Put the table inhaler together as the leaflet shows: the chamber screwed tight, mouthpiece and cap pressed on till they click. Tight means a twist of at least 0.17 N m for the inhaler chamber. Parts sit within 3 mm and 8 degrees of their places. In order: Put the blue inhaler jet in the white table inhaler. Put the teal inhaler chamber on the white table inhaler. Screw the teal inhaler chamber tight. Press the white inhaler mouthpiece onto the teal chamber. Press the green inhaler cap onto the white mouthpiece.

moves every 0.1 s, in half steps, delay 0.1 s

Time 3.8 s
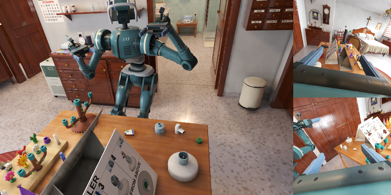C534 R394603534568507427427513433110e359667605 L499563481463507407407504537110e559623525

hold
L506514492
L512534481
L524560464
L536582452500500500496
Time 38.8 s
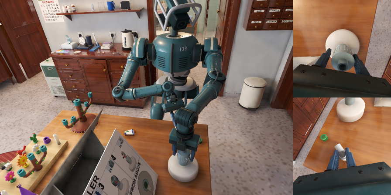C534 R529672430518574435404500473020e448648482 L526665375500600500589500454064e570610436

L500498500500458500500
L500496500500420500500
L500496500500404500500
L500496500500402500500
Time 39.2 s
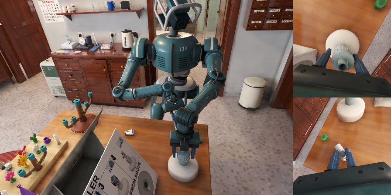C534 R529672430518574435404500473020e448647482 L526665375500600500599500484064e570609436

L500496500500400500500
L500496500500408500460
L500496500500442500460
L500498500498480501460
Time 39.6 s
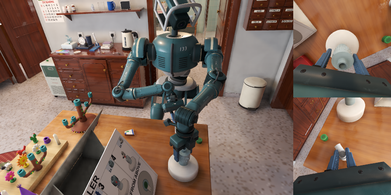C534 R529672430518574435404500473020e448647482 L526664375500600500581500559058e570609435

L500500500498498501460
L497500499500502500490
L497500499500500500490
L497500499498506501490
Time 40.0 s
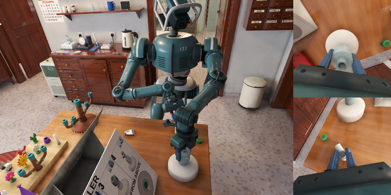C534 R529672430518574435404500473020e448647482 L527664375500600500579500562051e571609435

L497502499498532501500
L497504499500560500500
L497504499500572500500
L497506499500576500500
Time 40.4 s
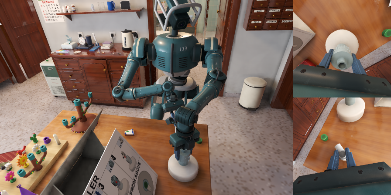C534 R529672430518574435404500473020e448647482 L527664375500600500593500536051e571609435

L497506499500574500500
L497508499500572500500
L496508499500570500500
L496510499500566500500
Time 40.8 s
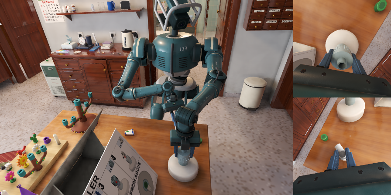C534 R529672430518574435404500473020e448647482 L527664375500600500599500483051e571609435

L496510499501544502500
hold
hold
hold
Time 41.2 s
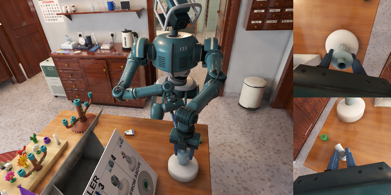C534 R529672430518574435404500473020e448647482 L527664375500600500592501460051e571609435

L496510499500504500518
hold
hold
hold
hold
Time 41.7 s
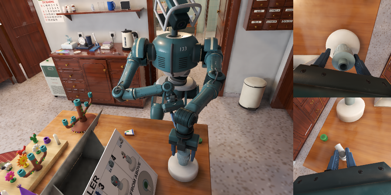C534 R529672430518574435404500473020e448648482 L526665375500600501591500459068e570609435

L500500500
R497490497 L500486500
R492468494500498500500 L503460501e510490499
R476450481501492502500 L516448516504482499503
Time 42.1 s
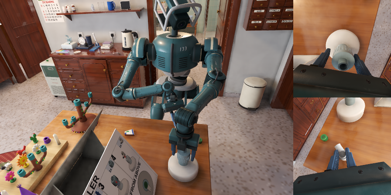C534 R529671430518574435404500473020e448647482 L526664375500600501591501459069e570609435

R455442461501482502500e449448499 L534456543512452498500
R439442445500474500500 L544474559518428498493
R432448437499472498500 L545494563523414499500e579528496
R436448431500472500500 L542508560526410502492
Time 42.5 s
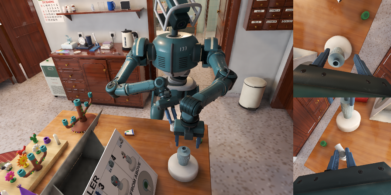C534 R520659422525574438408499462020e438638482 L532655383499600507599501489071e583608433

R446444423500472500500 L538514555525410506500
R469440416500472500500 L533516552522412509500
R494438409500472500500 L529516547521414512500
R524440409500472500500 L526518546518416515496
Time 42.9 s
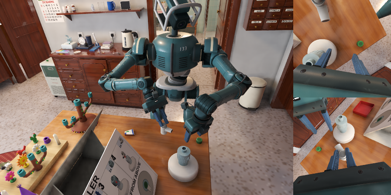C534 R509647405538574445418500443020e432627481 L541657395486597520584501554063e602617435

R546444412498472501500 L528518543515418518500
R558452417498472501500 L528516539511422520500
R560462422498474501500 L527516535508424518500
R551482438498480501500 L526518531506426519500
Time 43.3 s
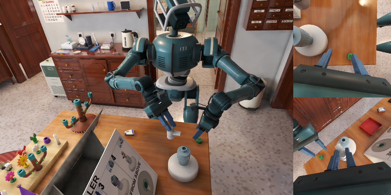C534 R517635385550574455432500426020e448616468 L546661404462592513536502593059e623625444

R533506461498488501500 L527518529503428520500
R517516482 L526520527500430519503
L526518527498432518500
R502506499 L526520525495434516496
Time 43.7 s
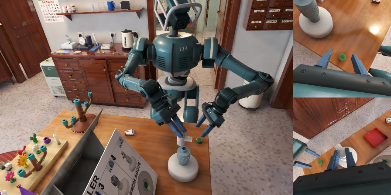C534 R525634376554574459440500420020e462612463 L552665411448585489481501598060e642628459

L524522519494438515500
R500502500 L515526512496450512500
L503530501496470508500
L496526495499486503500
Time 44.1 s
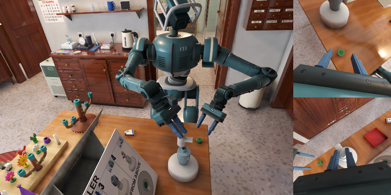C534 R525634376554574459440499420020e462612463 L557669415450578462440501580056e651627470

L497514497500494500500
hold
hold
hold
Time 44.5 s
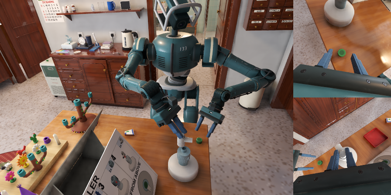C534 R525634376554574459440499420020e462612463 L556673415452577458435501576056e651629470

R511504490 L491514492
R519508483 L482528485500500500488
R516514486 L482534485
R506520494500500500500 L486532490500502500500
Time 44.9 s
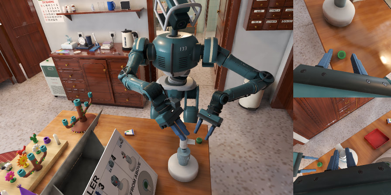C534 R528636373554574460440500420020e466611462 L554677413452577458435501576050e648632469

R502524499 L492528494
R500524500 L497524499500500500460
R498524501 L500514500500500500460
R498524501 L500504500500500500465
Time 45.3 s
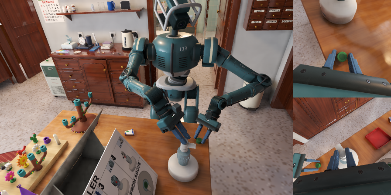C534 R528640373554574460440500420020e467613462 L552683412452577459435500576031e646635468

R500530500
R498536501
R498532501
L499502498
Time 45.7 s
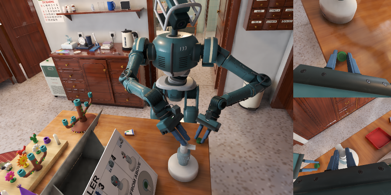C534 R528642373555572458441499420020e466615463 L552683412452577459435501576029e646635468

hold
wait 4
L501502496
hold
hold
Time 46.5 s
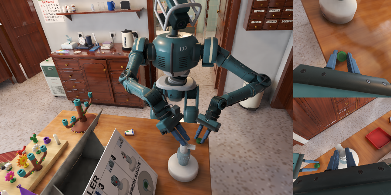C534 R528642373555572458441499420020e466616463 L552683412452577459435501576029e646636468

hold
R500516500
R500506500
R499502498
R499498498
hold
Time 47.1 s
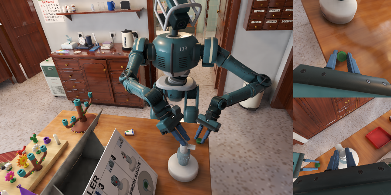C534 R528642373554574460441500420020e466615462 L552683412452577459435500576029e646636468

hold
R499498498500500500515 L499476498
L499446498500498500500
L500414500500496500500
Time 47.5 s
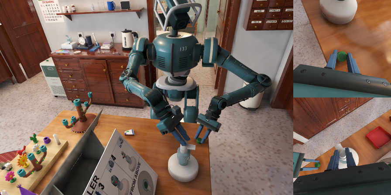C534 R528642373554574460441500420020e467614462 L552682412452578459435500576029e646635468

L501392502500496500500e507460483
L498380501500494500500e500458475
R501498502 L494378496500494500500
R495480504 L487380479500494500500
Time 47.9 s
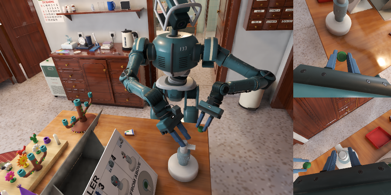C534 R528642373554574460441500420035e467614462 L552658411453577457432501574029e647627464

R484460510500504500500 L477388464500494500500
R457454528501514502500 L459410442500494500500
R427460546503524503500 L444432422500494500500
R413468560505530502500 L433462409500492500500
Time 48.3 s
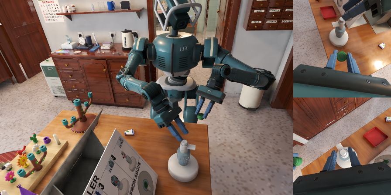C534 R524635376551574457437499423035e460612463 L547634403455577455429500571029e636622452

R406476566505532502500e401508544 L431486403498492501500
R404482567505534502500 L433506404498494501500
R403484563505534502500 L438518411498494501500
R407486562505530502500 L455526435
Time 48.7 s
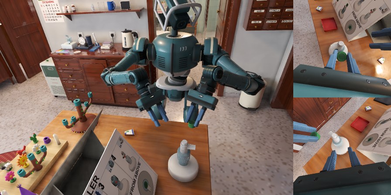C534 R503628390538576448420500440035e438613473 L532630383458578454426500567029e616620439

R414488559505528502500 L474530462
R435490545505522502500 L492522484498498501500
R457492528504514501500
R477496512
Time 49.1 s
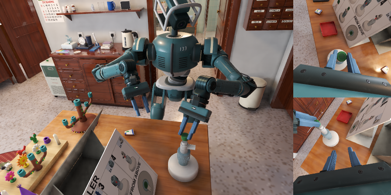C534 R485625402526578444409500458035e424612483 L525634374458577452425500566029e607621437

R493500504
hold
hold
hold
hold
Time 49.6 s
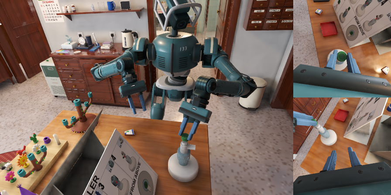C534 R483625404524579444408500460035e422612485 L526635374458577452424500565029e607621437

L500500500
L499498503
hold
L500500500
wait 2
L497512499
L497522497
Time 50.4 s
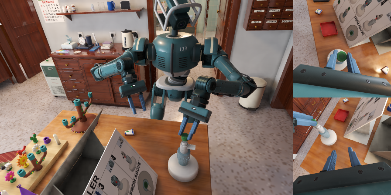C534 R483625403524579444408500460035e422612485 L526635374458577452424500565029e607621437

L497526497
L497526499
L498524501
L500524500
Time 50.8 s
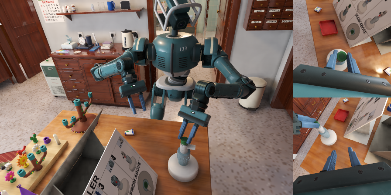C534 R483625403525579444408500460035e422612485 L525640373459577452424500565029e607623438

L500526500
R499502498 L502532499
L500534500
hold
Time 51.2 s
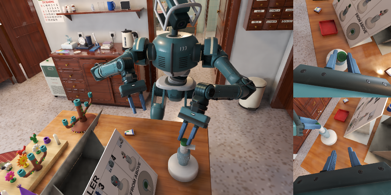C534 R483625404525579444408500460035e423612485 L525641373457576450424500565029e608625438

hold
L500532500
L500530500
L500520500505500496500
L499510498
L499504498
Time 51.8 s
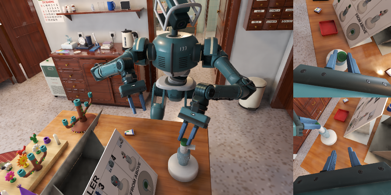C534 R483625404524579444408500460035e423612485 L525642373457575450424500565028e609625438

L499502498
hold
L500500500
hold
